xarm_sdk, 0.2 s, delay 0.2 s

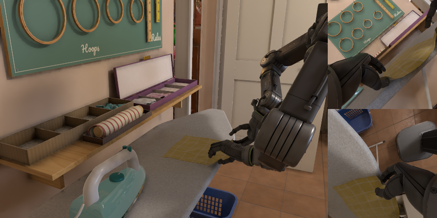R 369 -25 912, 81 48 -32, -28 -17 -95, 23, tips 13 23 103, 17 58 104, 4 60 105, -10 57 103, -23 59 92. L 365 163 908, 66 -11 -74, -73 13 -67, 22, tips 13 -24 104, 17 -57 105, 4 -60 105, -10 -57 103, -23 -59 92. Base. Camera 79 1016 1366, 48 -82 -30, -86 -50 0
right.set_servo_cartesian([369.0, -25.0, 912.2, -109.0, -0.3, -59.3])
right.set_gripper_position(243)
right.move_thumb(12.9, 23.4, 103.3)
right.move_index(17.5, 57.8, 104.4)
right.move_middle(3.6, 60.3, 104.9)
right.move_ring(-10.4, 57.2, 102.5)
right.move_little(-23.2, 58.9, 91.9)
left.set_servo_cartesian([364.7, 163.4, 908.0, -138.1, 0.1, -99.7])
left.set_gripper_position(231)
left.move_thumb(13.5, -24.0, 103.5)
left.move_index(17.3, -57.2, 104.8)
left.move_middle(3.7, -59.7, 104.8)
left.move_ring(-10.3, -56.9, 102.5)
left.move_little(-22.9, -58.7, 91.7)
base.move(0.0, 0.0, 0.0)

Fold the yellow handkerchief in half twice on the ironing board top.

right.set_servo_cartesian([371.6, -23.5, 910.1, -121.3, 0.0, -56.8])
right.set_gripper_position(168)
right.move_thumb(13.7, 31.2, 101.9)
right.move_index(17.4, 53.9, 104.4)
right.move_middle(3.6, 56.8, 104.3)
right.move_ring(-10.4, 53.6, 102.5)
right.move_little(-23.2, 56.1, 92.0)
left.set_servo_cartesian([362.3, 164.3, 906.1, -138.1, 0.1, -99.7])
left.set_gripper_position(235)
left.move_thumb(13.1, -21.0, 104.1)
left.move_index(17.3, -57.0, 104.8)
left.move_middle(3.7, -57.5, 105.1)
left.move_ring(-10.4, -58.4, 102.5)
left.move_little(-22.8, -59.3, 91.7)
base.move(-0.1, 0.0, 0.0)
